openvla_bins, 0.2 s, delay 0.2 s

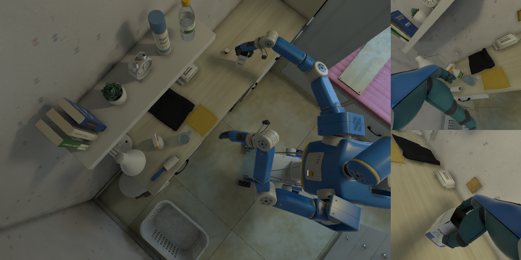R 310 -487 1379, 0 16 99, -97 -26 4, 57, tips 15 12 125, 21 83 125, 4 83 125. L 188 39 1054, 0 16 99, 98 18 -3, 96, tips 15 12 123, 21 -106 124, 4 -106 125. Base. Camera 2279, 0 -16 -99

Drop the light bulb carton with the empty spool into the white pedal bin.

139 129 119 128 128 128 112 128 128 128 128 128 128 128 128 128 128 128 128 128 128 128 255 128 128 128 128 128 128 128 128 128 128 128 128
